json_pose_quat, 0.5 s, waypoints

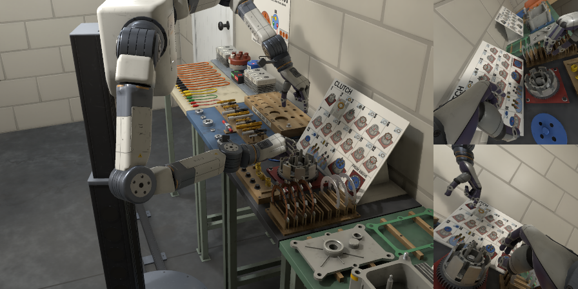R 481 -68 1001, 63 38 -67, 66 19 73, 10, tips 15 34 125, 24 60 125, 6 59 125, -10 40 64, -22 40 58. L 530 173 1063, 0 0 -100, -76 64 0, 50, tips 15 -2 125, 15 -92 126, 7 -43 74, -10 -41 66, -22 -39 59. Base. Camera 290 -1413 1746, -2 89 -46, 100 1 -2
{"right": {"position": [0.481, -0.068, 1.001], "rotation": [0.168, 0.518, 0.754, 0.367], "gripper": 0.010, "thumb": [0.015, 0.034, 0.125], "index": [0.024, 0.060, 0.125], "middle": [0.006, 0.059, 0.125], "ring": [-0.010, 0.040, 0.064], "little": [-0.022, 0.040, 0.058]}, "left": {"position": [0.530, 0.173, 1.063], "rotation": [0.002, -0.422, 0.907, -0.001], "gripper": 0.050, "thumb": [0.015, -0.002, 0.125], "index": [0.015, -0.092, 0.126], "middle": [0.007, -0.043, 0.074], "ring": [-0.010, -0.041, 0.066], "little": [-0.022, -0.039, 0.059]}, "base": [0.000, 0.000, 0.000]}

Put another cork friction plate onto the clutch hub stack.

{"right": {"position": [0.513, -0.172, 1.020], "rotation": [-0.071, 0.563, 0.803, 0.184], "index": [0.024, 0.059, 0.125], "ring": [-0.010, 0.040, 0.066], "little": [-0.022, 0.039, 0.060]}, "left": {"position": [0.531, 0.172, 1.062], "gripper": 0.051, "middle": [0.007, -0.044, 0.073], "little": [-0.021, -0.039, 0.059]}}
